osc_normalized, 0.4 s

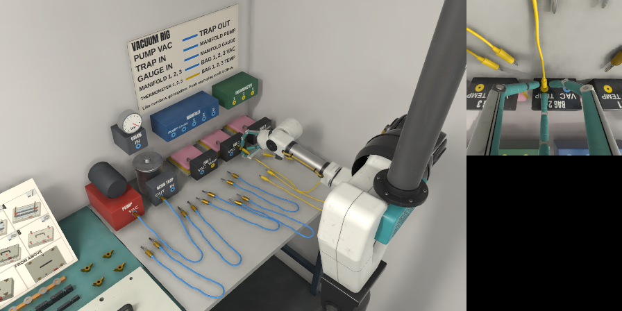R 695 -449 40, 73 -4 -69, 38 85 36, 24, tips 0 -19 199, 17 10 199, -15 9 199. Base. Camera -149 555 1101, 51 -57 -64, -74 -67 0

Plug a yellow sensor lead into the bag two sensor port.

[-0.035, -0.004, -0.030, -0.013, -0.217, -0.015, 0.68, 0.000, 0.000, 0.000, 0.000, 0.000, 0.000, -0.001, -0.003, 0.005, 0.000, 0.000, 0.000]
